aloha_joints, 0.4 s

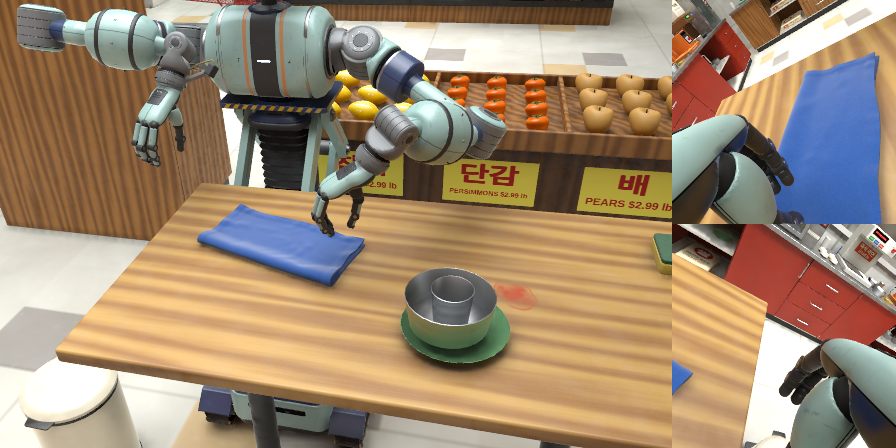R joints 115 40 -97 140 -105 98 -65, 406 -129 156, 0 -1 -100, 96 -29 0, 60, tips 14 9 125, 21 84 126, 4 84 125, -12 85 122. L joints 49 58 -33 105 94 -82 -32, 507 272 86, 0 0 -100, -37 93 0, 26, tips 15 -27 124, 21 -67 126, 4 -67 125, -13 -68 122. Torso joints 346. Camera 1468 532 717, -81 -23 -54, -24 97 -4
[0.862, 1.005, -0.582, 1.831, 1.642, -1.436, -0.559, 0.27, 0.015, -0.027, 0.124, 0.021, -0.067, 0.126, 0.004, -0.067, 0.125, -0.013, -0.068, 0.122, 2.010, 0.696, -1.699, 2.447, -1.830, 1.703, -1.139, 0.63, 0.014, 0.009, 0.125, 0.021, 0.084, 0.126, 0.004, 0.084, 0.125, -0.012, 0.085, 0.122, 0.346]

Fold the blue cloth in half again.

[0.941, 0.911, -0.616, 1.669, 1.736, -1.610, -0.887, 0.27, 0.015, -0.027, 0.124, 0.021, -0.068, 0.125, 0.004, -0.067, 0.125, -0.013, -0.068, 0.122, 2.010, 0.694, -1.700, 2.447, -1.830, 1.704, -1.138, 0.63, 0.015, 0.009, 0.125, 0.021, 0.085, 0.126, 0.004, 0.084, 0.125, -0.012, 0.085, 0.122, 0.346]
